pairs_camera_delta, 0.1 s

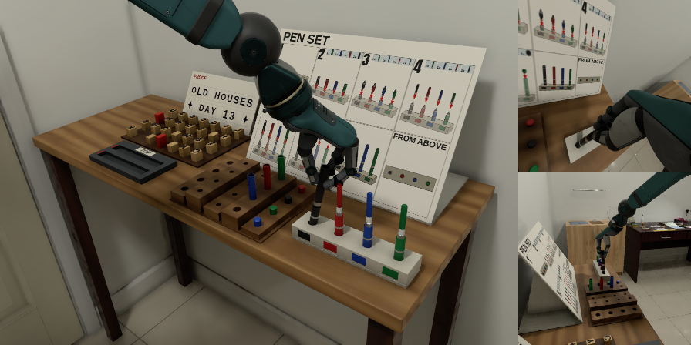R 97 8 669, -3 79 61, 99 9 -6, 2, tips 16 36 124, 24 51 126, 6 56 125. Camera 1257, -7 -87 -48

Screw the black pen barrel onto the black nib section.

position x=-9 y=+1 z=-1 rotation rx=-0.6 ry=+1.0 rz=-5.5 grip=-2 thumb thumb_x=+0 thumb_y=+12 thumb_z=-4 index index_x=-1 index_y=-4 index_z=-1 middle middle_x=+0 middle_y=-6 middle_z=-3
